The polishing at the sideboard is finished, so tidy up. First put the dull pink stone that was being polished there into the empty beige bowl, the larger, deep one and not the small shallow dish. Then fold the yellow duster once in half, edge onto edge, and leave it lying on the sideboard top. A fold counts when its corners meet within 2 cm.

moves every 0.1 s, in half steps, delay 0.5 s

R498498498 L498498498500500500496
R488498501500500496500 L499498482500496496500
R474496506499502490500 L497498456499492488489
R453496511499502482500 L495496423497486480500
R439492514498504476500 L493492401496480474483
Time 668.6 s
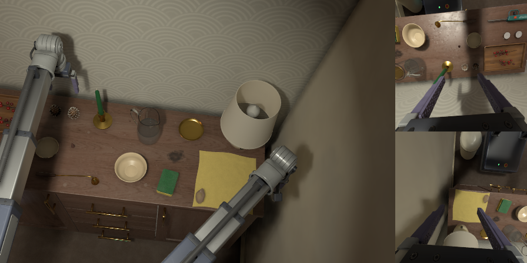C563 R591825358500600500400500509080e573762340 L421825442500600500400500509080e418762417

R431490517498504474500 L494488387494478472500
R430488519498504472500 L494486383492478469493
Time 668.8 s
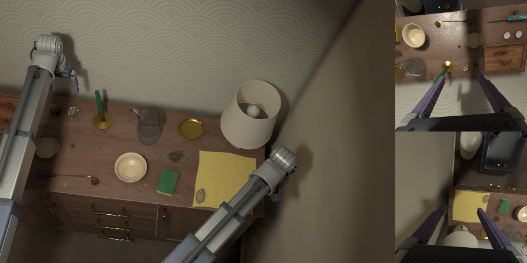C563 R590825358500600500400500509080e573762339 L421825442500600500400500509080e418762417

R430486519498504472500 L494482383490478469500
R431482517498504474497 L496478387490478471493
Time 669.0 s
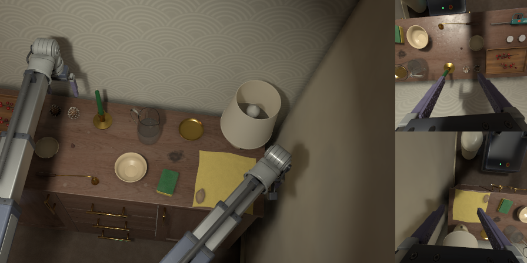C563 R587825359504600499401505510080e570762340 L421825437505600500400505505077e417762413

R431480517498502474500 L494474385488478471500
R431476517500502474500 L496472387488480471494
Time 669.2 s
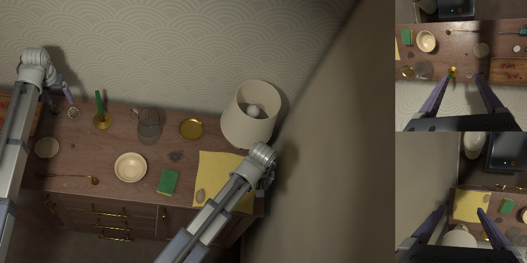C563 R581825360513599499402513511080e560762341 L420824426515599499401514498063e412762404

R430476519500504472500 L496470385486480471500
R430472519500504472500 L496466387486480471494
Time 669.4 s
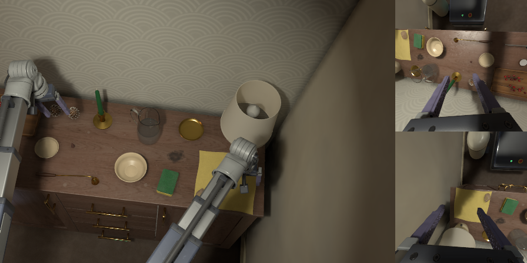C563 R574823362523597498404523512080e549762342 L420823414525597498404525490056e406762393

R432470519498504474500 L494464389484482471500
R433468517500502474500 L496460389484482473495
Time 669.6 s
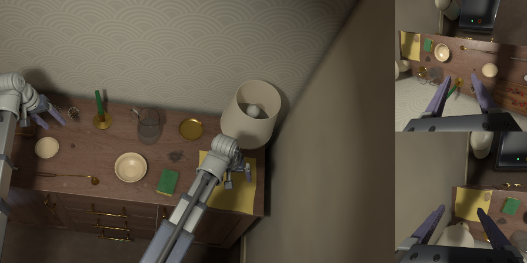C563 R567822364532595497406532513080e538762343 L420821403535594497408534482049e400762382

R437468518500502476500 L497462398484484475500
R445470514500502478500 L496464410486486477500
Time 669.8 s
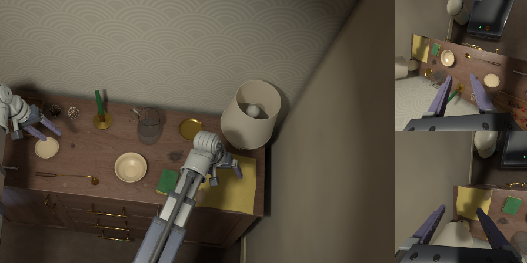C563 R562820365539592496409539514077e528762344 L419819394542591496412540475043e395762372

R457476511499502484500 L497470430487490481500
R469482508499502488500 L498476448491494485500
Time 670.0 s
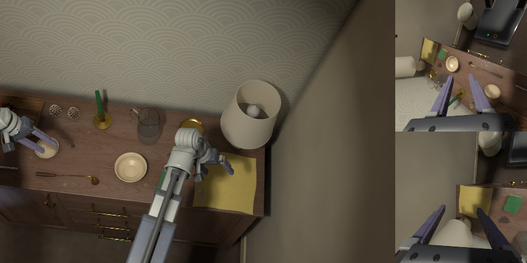C563 R553817368550587495415550515077e517762346 L419815380554584496420549465037e390762361

R482490505 L500486468495496492500
R492496503500500496500 L501494486496498496497
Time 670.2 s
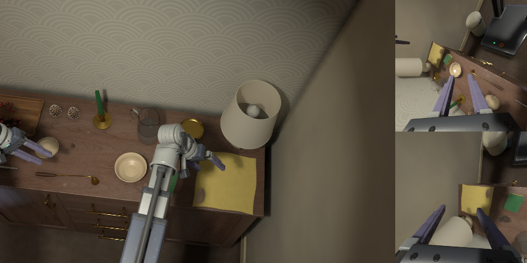C563 R546814370557582495420557516077e508762348 L419811369562578495428555458032e386762350

hold
R502498500500500500500 L500498500
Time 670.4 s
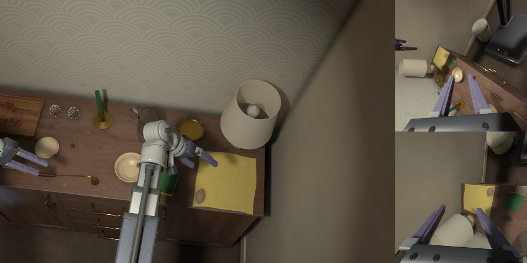C563 R540811371563577494424563516077e500762349 L418808360568573494434558452032e383762341

hold
hold
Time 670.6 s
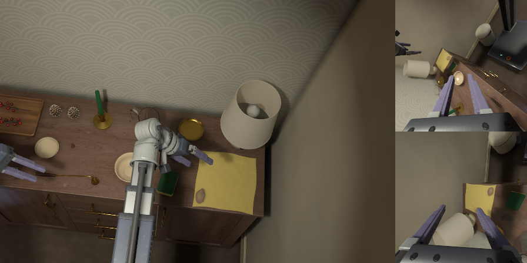C563 R538809371566575494426566517077e495762350 L418806357571570494437559449032e381762336

hold
R500500498 L500500500
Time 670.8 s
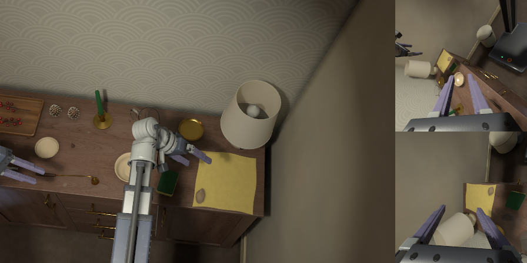C563 R537809372567574494427567517077e494762351 L418806355572569494439559448032e380762334

R500504500 L500504500
R500512500e500514500 L500512500e500514500
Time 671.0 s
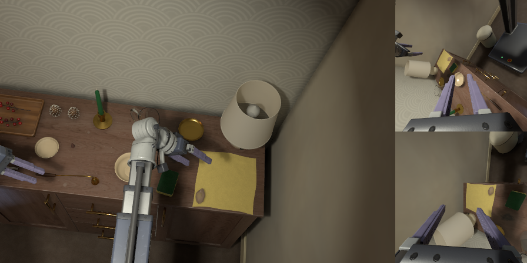C563 R537809372567574494428567517077e494762351 L418806355572569493439559448029e380762335

R500522500e500524500 L502522500e500524500
R500530500e500532498 L502530500e502532500
R500540500e500540498 L500540500e502540500
R500548500e502546498 L500548500e502546500
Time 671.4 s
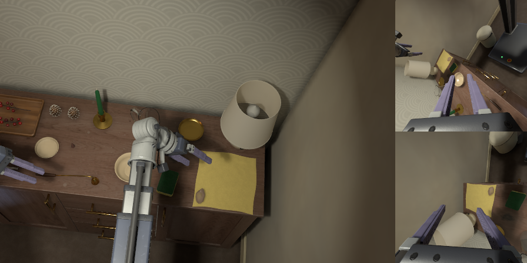C563 R537809372567574494427567517077e494762351 L418806355572569493438559448029e380762335

R500554500e504548498 L500554500e504548498
R500558500e506548498 L500558498e506548498
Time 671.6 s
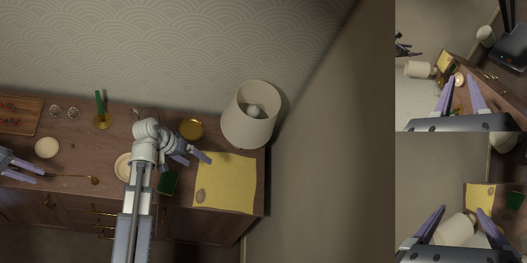C563 R537810372567574494427567517077e494763351 L418807355572569493438559448029e380763335

R500556498e504548498 L500556498e504548498
R500556498e504548498 L500556500e504548498
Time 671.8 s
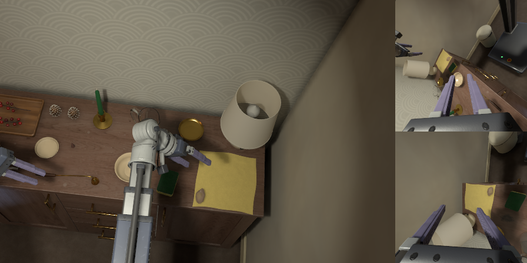C563 R537813372567574494427567517077e494766351 L418810355572569493438559448029e380766335

R500554500e502548498 L500554500e502548500
R500554500e502548500 L500554500e502548500
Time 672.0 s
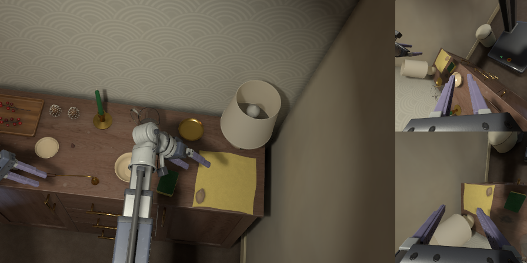C563 R537818372567574494427566517077e494771351 L418815355572569493438559448029e380771335

R500554500e502548500 L500554500e502548500
R500554500e502548498 L500554500e502548500
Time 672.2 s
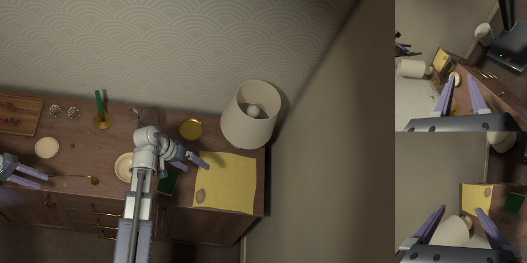C563 R537823372566575494427566517077e494776351 L418820355571570493438558448029e381776335

R500554500e502548500 L500552500e502548500
R500554500e502546498 L500552500e502546500
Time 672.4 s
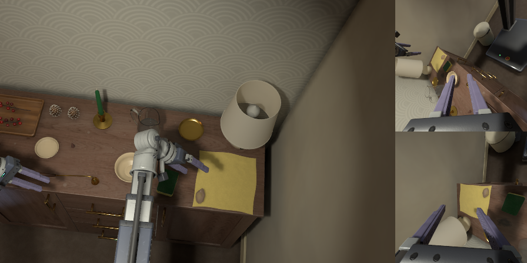C563 R537829372565576494426565517077e495781351 L418825355571570493437558448029e381781335

R500554500e500546498 L500554500e502546500
R500552500e500548498 L500554500e502548500
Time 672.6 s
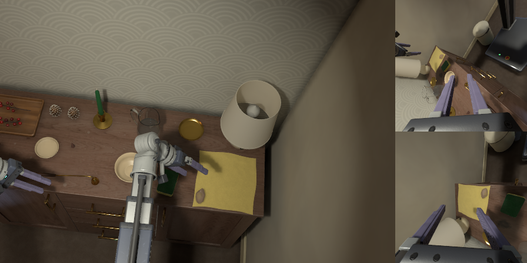C563 R537834372565576494426565517077e495786351 L418830355571570493437558448029e381786335

R500552500e500546498 L500552498e502546500
R500552498e500546498 L500552498e500546500
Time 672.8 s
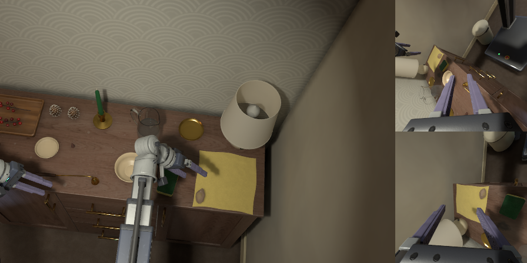C563 R537839372565576494426565517077e495791351 L418836355571571493437558448029e381791335

R500554498e502548498 L500554500e502548500
R500552500e502546500 L500552500e502546500
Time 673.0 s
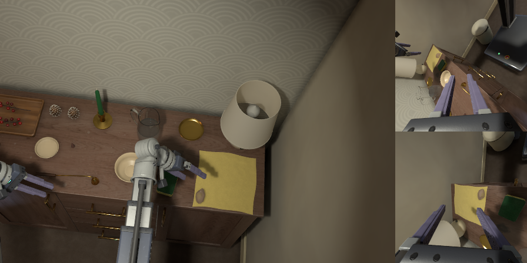C563 R537843372565576494426565517077e495796351 L418839355571570493437558448029e381796335

R500554500e502548500 L500552500e502548500
R500552500e500548500 L500552500e500548500
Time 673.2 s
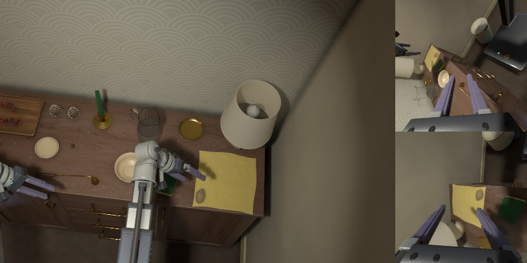C563 R537849372565576494426565517077e495801351 L418846355571571493437558448029e381801335

R500554500e502548500 L500552500e502548500
R500552500e500548500 L500552500e502548500
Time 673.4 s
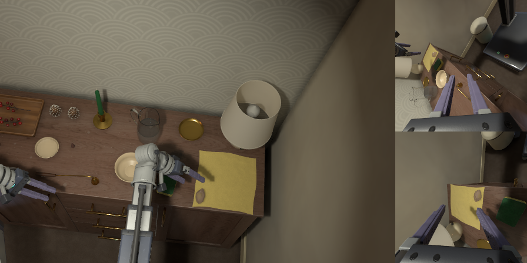C563 R537852372565576494426565517077e495806351 L418849355571570493437558448029e381806335

R500554500e502548500 L500554500e502548500
R500552500e500548500 L500552500e502548500
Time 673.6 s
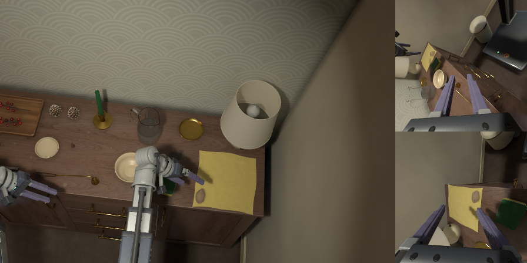C563 R537859372565576494426565517077e495811351 L418855355571571493437558448029e381811335

R500546500e498548500 L500546500e498548500
R500536500e494544500 L500536498e496544500
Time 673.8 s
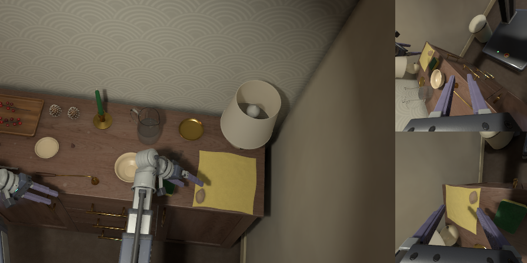C563 R537864372565576494426565517077e495816351 L418860355571570493437558448029e381816335

R500526500e496532500 L500526498e498532500
R500514498e500516498 L502514500e500516500
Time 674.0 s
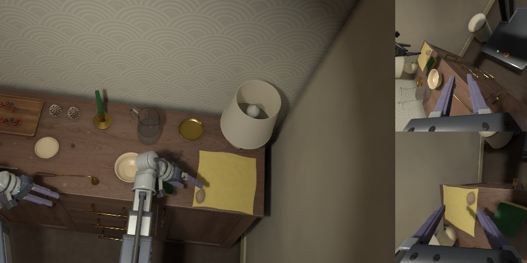C563 R537867372565576494426565517077e495821351 L418864355571570493437558448029e381821335

hold
hold
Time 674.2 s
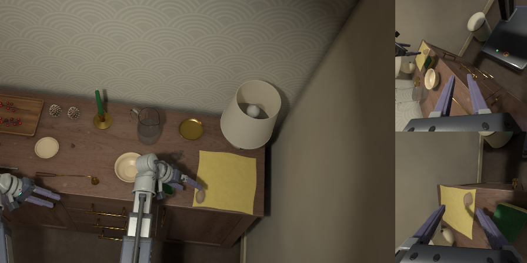C563 R537874372565576494426565517077e495826351 L418870355571570493437558448029e381826335

R502498500
hold
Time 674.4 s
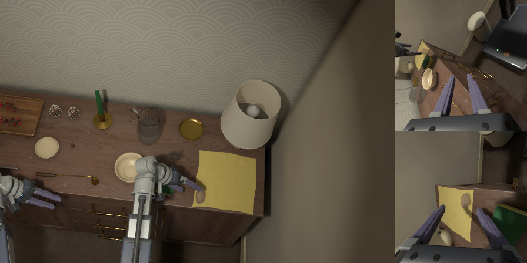C563 R537878372566575494427566517077e494831351 L418875355572569493438559448029e380831335

hold
R514512499501498510497
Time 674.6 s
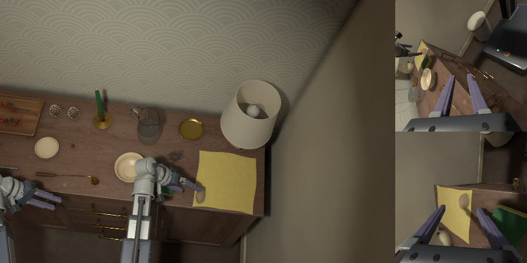C563 R537880372567574494427567517077e494833351 L418876355572569493439559448029e380833335

R526526500501498520494
R534536498502498528500
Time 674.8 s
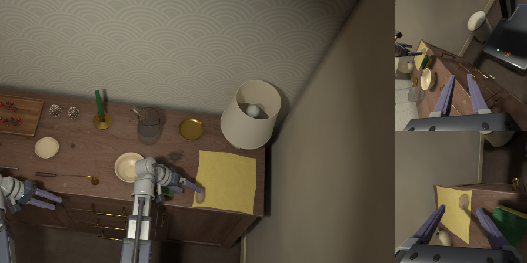C563 R537880372567574494427567517077e494833351 L418876355572569493439559448029e380833335

R530538500502498532491
R524538500504498534500
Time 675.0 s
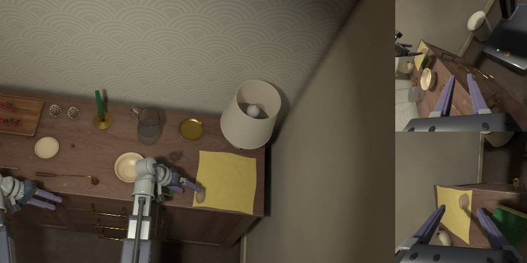C563 R537880372567574494427567517077e494833351 L418876355572569493439559448029e380833335

R520534499503498536500
R514530499503498536500
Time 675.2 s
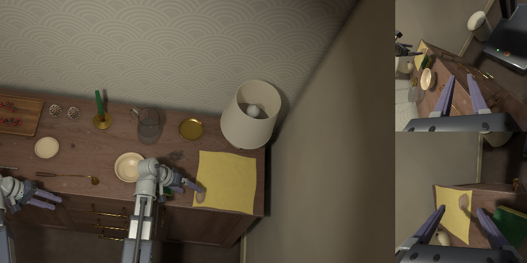C563 R539881372564577494425564517077e496833350 L418876355572569493439559448029e380833335

R510524499504498534496
R506520500504500532500
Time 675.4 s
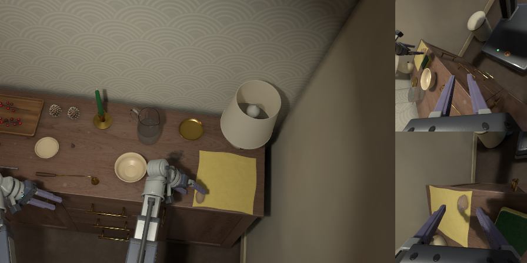C563 R542885372555583495418555516070e502833350 L418876355572569493438559448029e380833335

R504514500502500530500
R502510500502500526500
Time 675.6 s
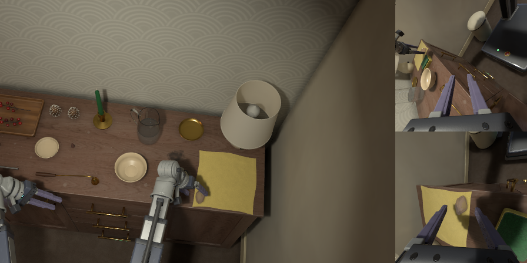C563 R545889372545589496412545516068e509833350 L418876355572569493439559448029e380833335

R502506500502500522500
R502502498501500514500
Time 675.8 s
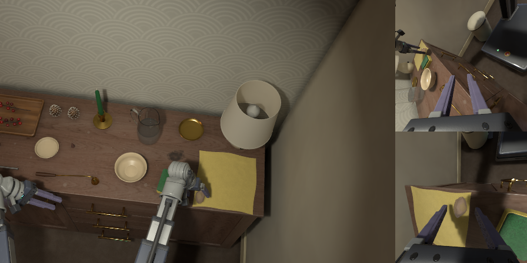C563 R546892372533594497407533516065e516833349 L418876355572569493439559448029e380833335

R500500500500500506497
R498498500500500500497
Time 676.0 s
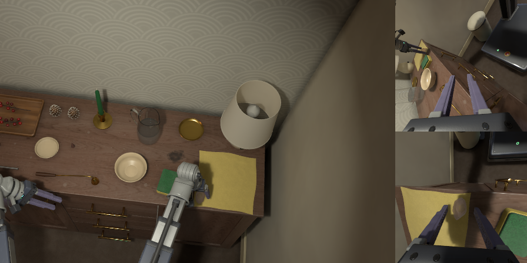C563 R547894372523597498404523516064e523833349 L418876355572569493439559448029e380833335

R500498500500500500460
R500498500500500500460
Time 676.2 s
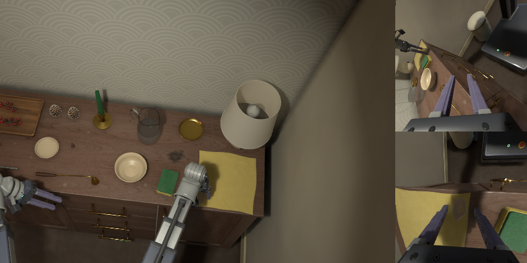C563 R547895372514599499402514516064e528833349 L418876355572569493438559448029e380833335

R500498500500500500460
R500498500500500500460
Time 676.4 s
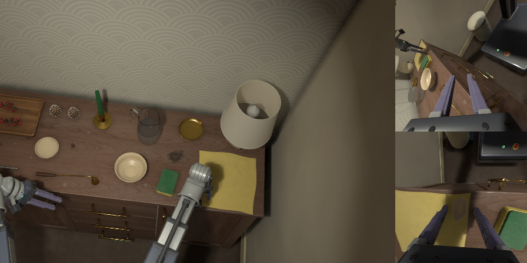C563 R547896372510600499402510516064e531833349 L418876355572569493438559448029e380833335

R500498500500500500460
R500498500500500500490
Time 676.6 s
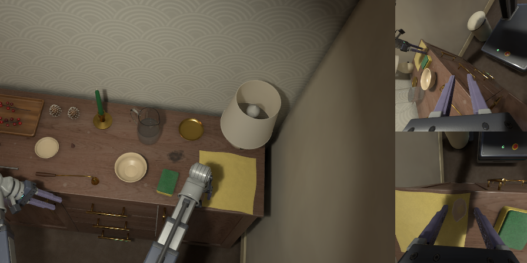C563 R547895372510600499402510516064e531833349 L418876355572569493438559448029e380833335

R500498500500500500490
R500498500500500500490
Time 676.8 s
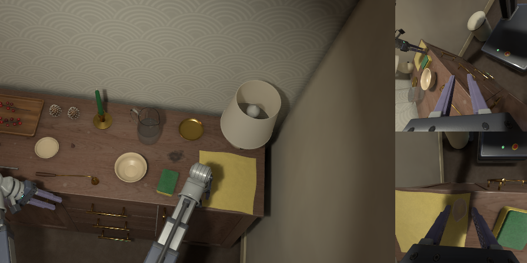C563 R547895372509600499402509516051e531833349 L418876355572569493438559448029e380833335

hold
hold
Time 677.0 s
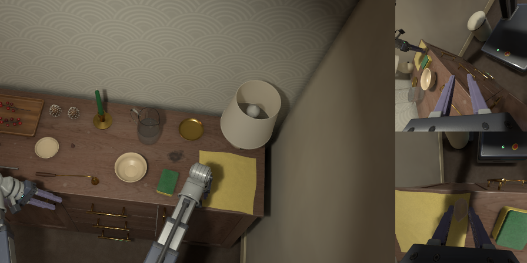C563 R547895372509600499402510516036e531833349 L418876355572569493438559448029e380833335

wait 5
R500498498
hold
hold
hold
R498496500499500488500
R494490502498500478500
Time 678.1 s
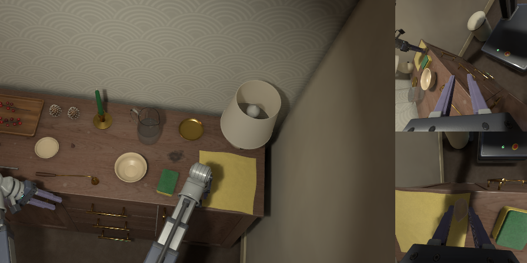C563 R547895372510600499402510516035e531833349 L418876355572569493438559448029e380833335

R490484503496498468500
R488478503496498466500
R488472505497498464500
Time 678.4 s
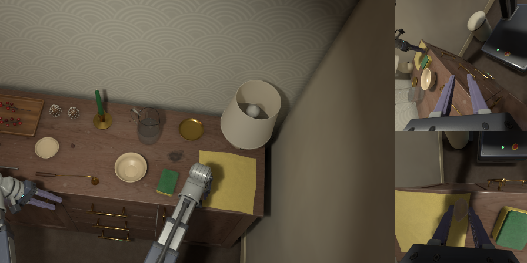C563 R547895372509600499402510516035e531833349 L418876355572569493438559448029e380833335

R486468505495498462500
R481462507495496464500
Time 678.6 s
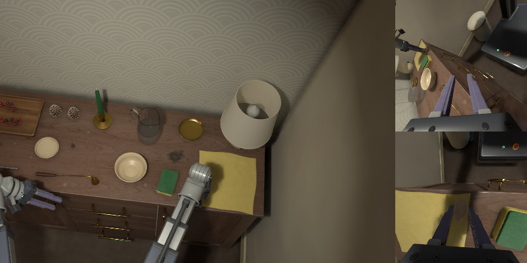C563 R547895372510599499402510516035e530833349 L418876355572569493438559448029e380833335

R477458508493494463500
R471454510491492463500
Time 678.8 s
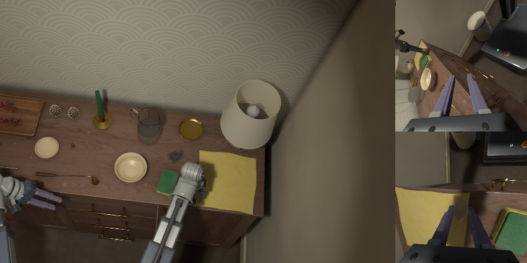C563 R546894372523597498404523516035e523833350 L418876355572569493438559448029e380833335

R465450512488490465500
R455452515486488469500
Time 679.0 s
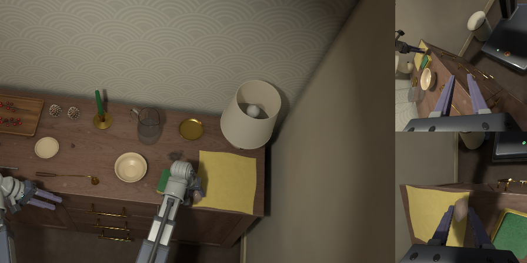C563 R545892372535594497408535515035e516833350 L418876355572569493438559448029e380833335

R444454520482484473500
R430466527477480482500
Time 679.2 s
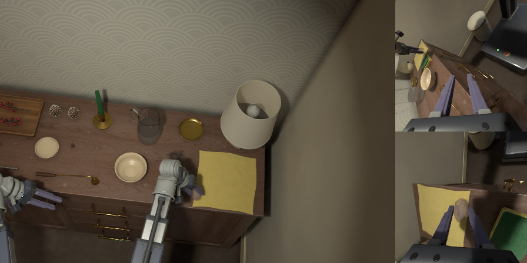C563 R543888373547588496413547513035e508833351 L418876355572569493438559448029e380833335

R416478530475476490500
R410488532472476498500
